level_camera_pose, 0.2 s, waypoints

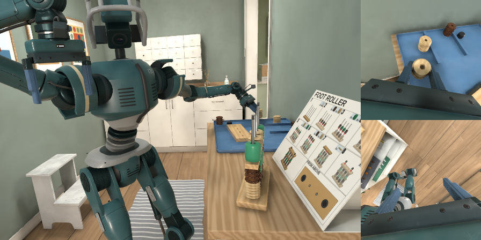R -276 62 563, 0 100 0, -67 0 -74, 110. L 447 340 1407, 60 68 -42, -57 0 -82, 40. Base. Camera 408, -2 25 97, 100 7 0
R431516391500600500433500426110 L612585602560568458443500418040 B500500500

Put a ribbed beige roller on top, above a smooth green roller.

L611576595560568458442500418030
